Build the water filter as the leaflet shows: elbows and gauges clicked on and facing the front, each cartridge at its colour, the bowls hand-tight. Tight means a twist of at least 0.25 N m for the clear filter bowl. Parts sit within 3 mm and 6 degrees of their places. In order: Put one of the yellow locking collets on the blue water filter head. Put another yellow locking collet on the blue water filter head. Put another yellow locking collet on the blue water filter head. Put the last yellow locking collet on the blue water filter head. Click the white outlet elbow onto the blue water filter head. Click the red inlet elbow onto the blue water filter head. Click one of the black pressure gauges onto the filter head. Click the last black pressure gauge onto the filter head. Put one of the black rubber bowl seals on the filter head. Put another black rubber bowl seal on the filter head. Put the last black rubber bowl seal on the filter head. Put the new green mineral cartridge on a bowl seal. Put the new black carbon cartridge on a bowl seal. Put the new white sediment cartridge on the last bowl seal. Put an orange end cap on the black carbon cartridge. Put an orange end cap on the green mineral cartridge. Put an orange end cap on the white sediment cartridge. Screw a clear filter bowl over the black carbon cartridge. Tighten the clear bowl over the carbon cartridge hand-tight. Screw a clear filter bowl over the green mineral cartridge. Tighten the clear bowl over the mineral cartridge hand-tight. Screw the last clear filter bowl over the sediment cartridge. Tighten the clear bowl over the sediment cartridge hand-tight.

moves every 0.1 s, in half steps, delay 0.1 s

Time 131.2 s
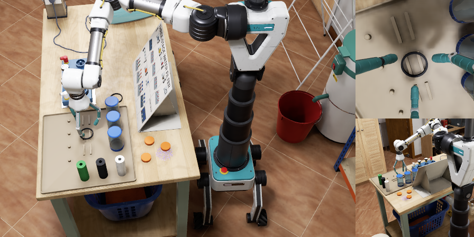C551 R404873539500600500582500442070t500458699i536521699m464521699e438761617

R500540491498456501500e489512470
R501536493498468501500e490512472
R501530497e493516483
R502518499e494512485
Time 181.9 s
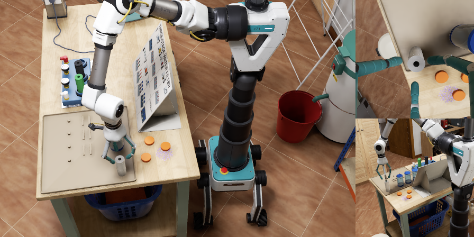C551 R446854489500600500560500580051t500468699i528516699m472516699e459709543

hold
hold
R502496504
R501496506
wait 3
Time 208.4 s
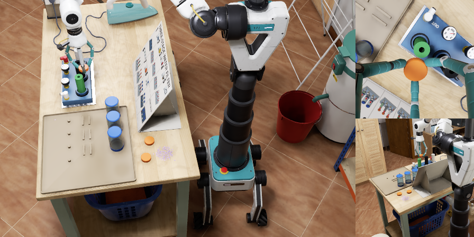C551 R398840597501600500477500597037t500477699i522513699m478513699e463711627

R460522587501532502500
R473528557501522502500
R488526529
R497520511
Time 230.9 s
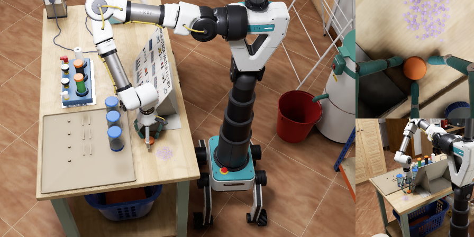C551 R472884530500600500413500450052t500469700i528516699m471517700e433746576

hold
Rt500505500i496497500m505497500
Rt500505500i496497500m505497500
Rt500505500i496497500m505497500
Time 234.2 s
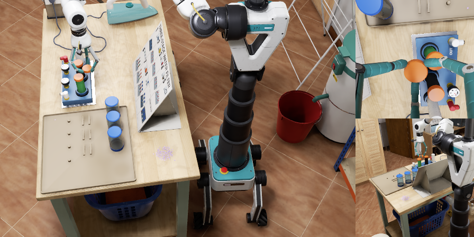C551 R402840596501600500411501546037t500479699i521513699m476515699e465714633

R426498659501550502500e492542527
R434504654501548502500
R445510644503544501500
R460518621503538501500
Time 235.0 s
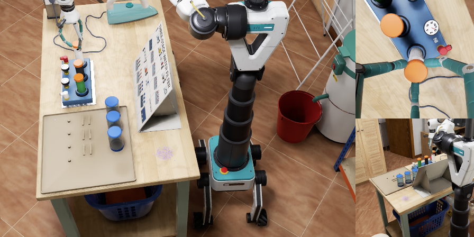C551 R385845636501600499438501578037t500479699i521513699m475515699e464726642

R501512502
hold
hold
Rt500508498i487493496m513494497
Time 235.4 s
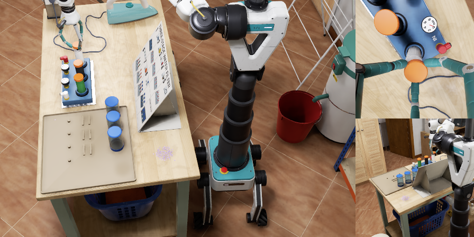C551 R384847637500600500439500579037t500479699i521513699m475515699e464729643

hold
hold
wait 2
R503496494
R505496493
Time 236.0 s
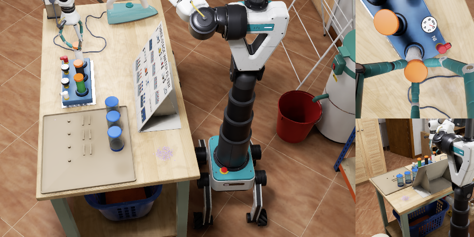C551 R384847637500600500439500579037t500479699i521513699m476515699e464729643

hold
R504498495
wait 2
R503500494
R504502491501500502500
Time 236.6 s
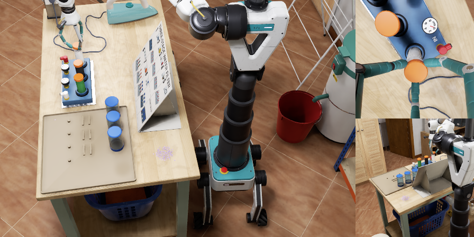C551 R384847637500600500439500579037t500479699i521513699m476515699e464728643

R504508491
R503510492
R503514496
R503514496
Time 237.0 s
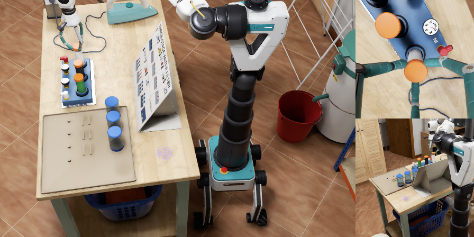C551 R385849636500600500439500579037t500479699i521513699m476515699e463728642

R504516498
R504514498
R504512498
R502508499
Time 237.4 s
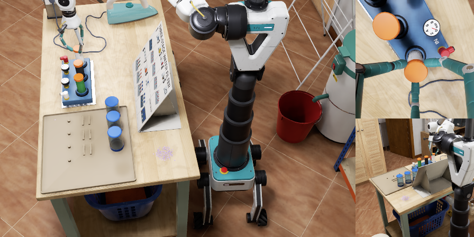C551 R385851635500600500439500579037t500479699i521513699m476515699e463730643

hold
hold
Rm514493496
hold
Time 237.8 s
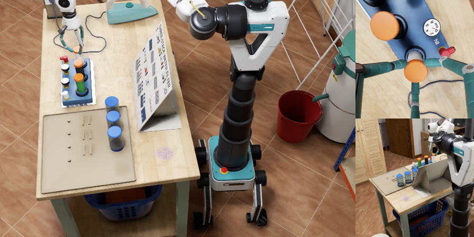C551 R384853635500600500439500579036t500479699i521513699m476515699e462731643

hold
Rt500504499i493497498m507497498
R504496498t500501500i499500500m500500501
Rt500499500i501500500m499500500
R504494498t500498500i501501500m499501500
R504494498t500498500i502501500m499501500
R504492498t500497500i502501500m498501500
R504488498t500490500i507504500m493503500
R504480495t500484500i511506500m488506500
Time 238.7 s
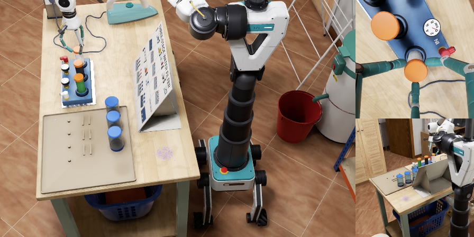C551 R385852635500600500439500579043t500476699i524514699m473517700e462731643

R512468485500496500500t500486501i511506500
R522458468500490500500m495502500
R542454437500478500500t500497500m500499500e511454483
R561458409500466500500m501499500e509428457
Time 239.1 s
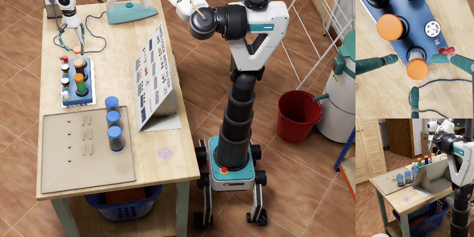C551 R386848634500600500437500578071t500459700i535521700m462522700e464727642

R579466379500456500500e503408428
R592474361500450500500e499402403
R599484353499448498500e496410394
R602490351499446498500e493424393
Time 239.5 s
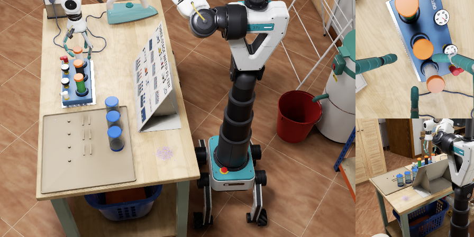C551 R396843617499600501422499563071t500458699i536521699m463521700e467713633

R602496351499446498500e492440400
R601500349499446498500e492456412
R601506349499446498500e489472422
R599510353499446498500e482484428
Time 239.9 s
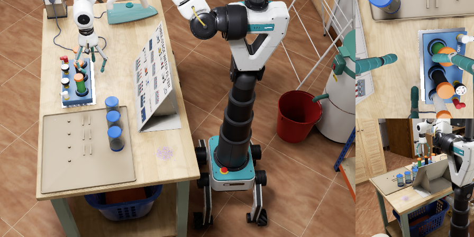C551 R411842593499600501407499537071t500458699i536521699m463521700e467700616

R591518364499450498500e474494430
R580524381499456498500e466504432
R562534411499468498500e461516444
R543538441497478499500e461524455
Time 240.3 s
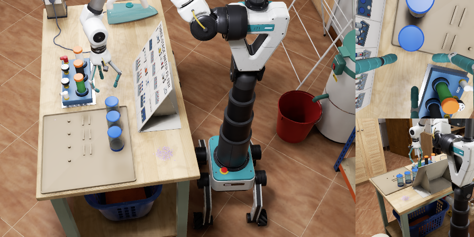C551 R426845571500600501400499509071t500458699i536521699m463521700e465696604

R523534467e467524472
R513524486e475522486
R506512495e482518496
Re488514502
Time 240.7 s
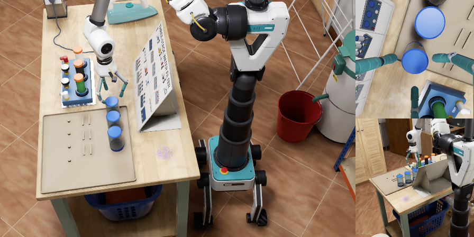C551 R431850563500600500400500500071t500458699i536521699m463521700e461698597

R503500501500500500500
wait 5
R501498502
R502498504
hold
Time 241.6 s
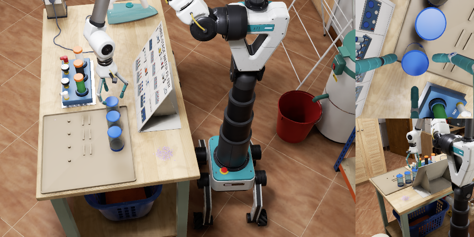C551 R431851563500600500400500500071t500458699i536521699m463521700e460699597

hold
hold
hold
R502508499
R502522499
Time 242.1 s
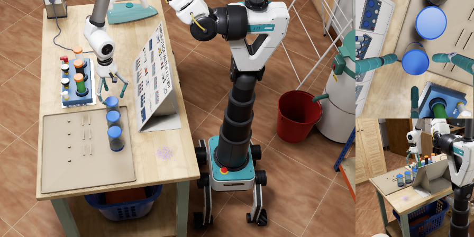C551 R431851564500600500400500500071t500458699i536521699m463521700e460699597

R500534500
R500542500
R501538502
R503530501
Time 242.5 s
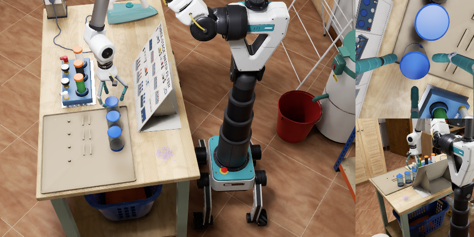C551 R431857564500600500400500500071t500458699i536521699m463521700e457702596

R503520501
R502512499
hold
hold
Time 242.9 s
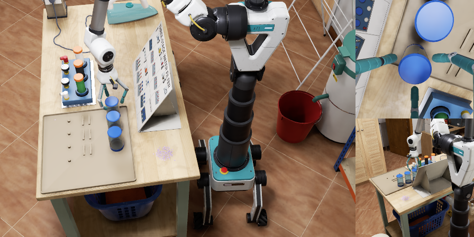C551 R431861564500600500400500500071t500458699i536521699m463521700e454705594

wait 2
Rt500505500i496497500m505497500
hold
Rt500505500i496497500m505497500
Rt500505500i495498500m505497500
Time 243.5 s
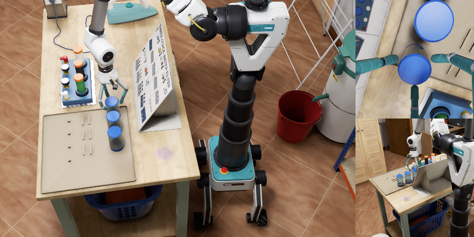C551 R431861564500600500400500500064t500462699i533519700m467519700e453705594

Rt500505500i495498500m505497500
Rt500505500i495498500m505497500
Rt500501500i499499500m502499500
R503498501t500507499i491494498m509495498
Rt500513497i483490495m517490495
Rt500518495i477487493m522487493
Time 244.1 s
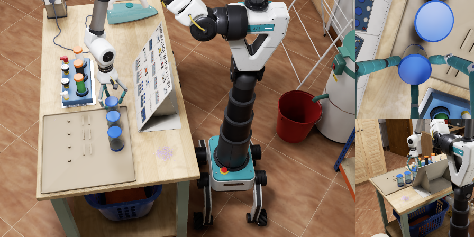C551 R431861564500600500400500500054t500466700i530517700m472516700e454705594

R503494501
R503490501t500516496
R503482501t500515497
R503472501
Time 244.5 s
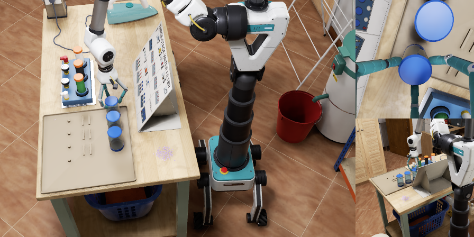C551 R431860564500600500400500500052t500468699i529517699m472516700e454705594

R499460498
R489446497500502500500
R469434492500504500500
R442422488500508500500
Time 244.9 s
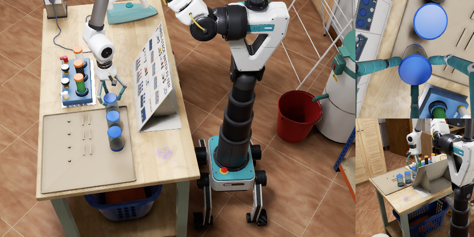C551 R430854563500600500400500500052t500468699i529517699m472516700e457702596

R411418486500510500500e509494518
R386416485500514500500
R367418489500516500500
R358424496500516500500
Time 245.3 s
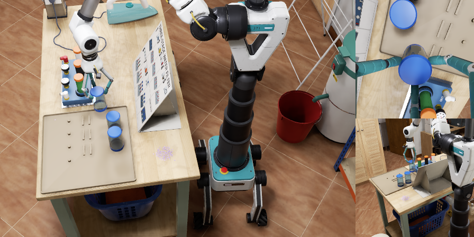C551 R415841561500600500400500506052t500468699i529517699m472516700e460699600

R356428515500516500500m522488493e467536497
R359432538500518500500e466538500
R377436567501518502500e473536512
R400438598499518503500e484528529
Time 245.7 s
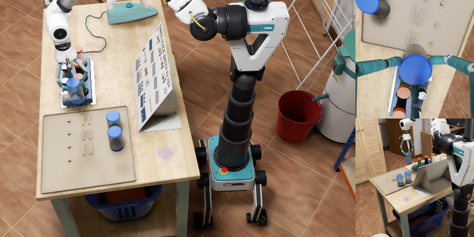C551 R392831564501600500401501516052t500468699i529517699m472516699e457703601

R433444626499518503500e498518544
R466446645499518503500
R498450655501518502500
R519456657501518502500
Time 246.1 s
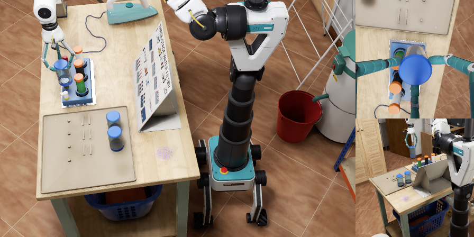C551 R381822584500600500403501525052t500468699i529517699m472516699e457705607

R535470649503518501500
R541488634502516499500e532492540
R538508607502514499500e514490506
R529524573e499498494
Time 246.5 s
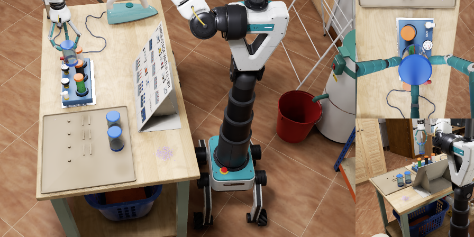C551 R385818607500600500406500534052t500468699i529517699m472516699e466702619

R519532540503506501500e486508494
R509528518e481516499
R505522506e481518499
R503512501e483516498
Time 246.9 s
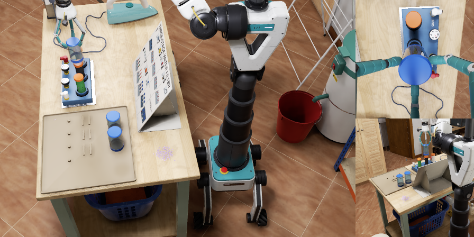C551 R388823615500600500407500538052t500468699i529517699m472516699e467701619

R504506498e485514497
R504500498500500500500e485512497
hold
hold
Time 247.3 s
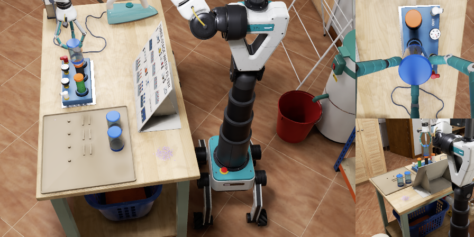C551 R388824615500600500407500538052t500468699i529517699m472516699e466702619

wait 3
R504496495
hold
hold
R504496495
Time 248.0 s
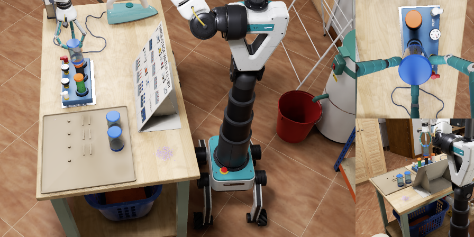C551 R388824615500600500407500538052t500468699i529517699m472516699e466702619

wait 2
Ri477488494
R504498498
R504502498
R504512500499500503500
R505522497
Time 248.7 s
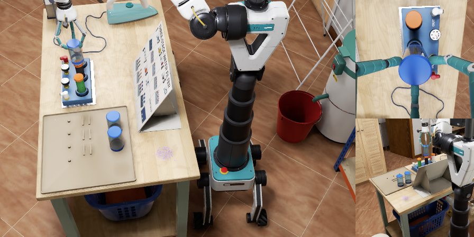C551 R388825614500600500407500538052t500468699i529517699m472516699e466702619

R504538498
R504556498
R504574498
R503586496
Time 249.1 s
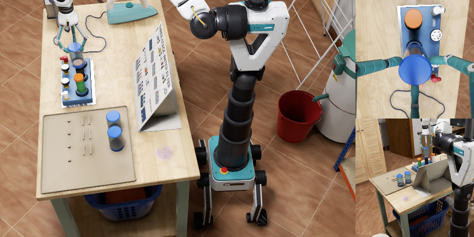C551 R388832615499600500407499538052t500468699i529517699m472516699e465704620

R504586498e452554498
R503576496
R504558498
R504540498
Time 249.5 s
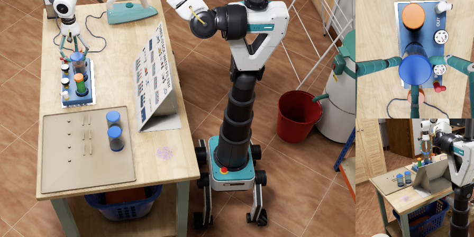C551 R388845614499600500407500538052t500468699i529517699m472516699e459711621

R504522498500526500500
R505510497500570500500
R504502495500614500500
R503500496500640500500e472492426
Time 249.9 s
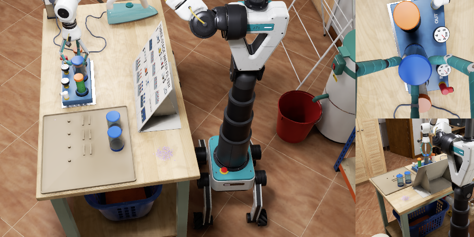C551 R388850614500600500417500556052t500468699i529517699m472516699e456714620

R503500496500650500500
R501500497500652500500
R501498497501652502500
R501498497500652500500
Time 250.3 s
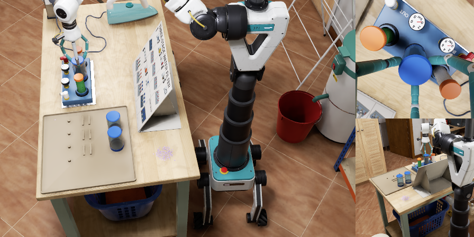C551 R389850614500600500484500599052t500468699i529517699m472517699e453711609

R501500497500654500500e471510416
R502500499500654500500
R502500499500654500500
R502498499500654500500
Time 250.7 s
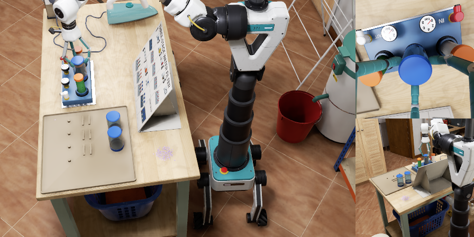C551 R388850614500600500563500577052t500468699i529517699m472517699e450710596

R502500499500652500500
R502498499502652499500
R502500499502652499500
R502500499500654500500i477489493m522488494
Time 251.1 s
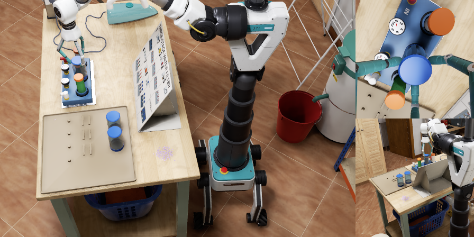C551 R388850614501600500600499504052t500468699i529517699m472517699e448712584

R503500501501654502500
R503498501501654502500e477544435
R503498501500654500500
R503500501500654500500
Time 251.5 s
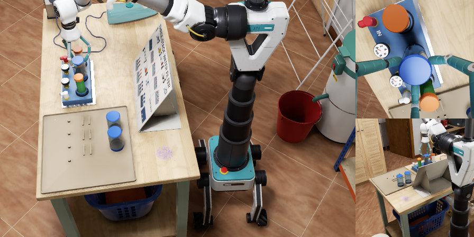C551 R388850614501600500569500427052t500468699i529517699m472517699e445715574

R503498501500654500500
R504500500500652500500
R504500500500652500500
R504498500500654500500
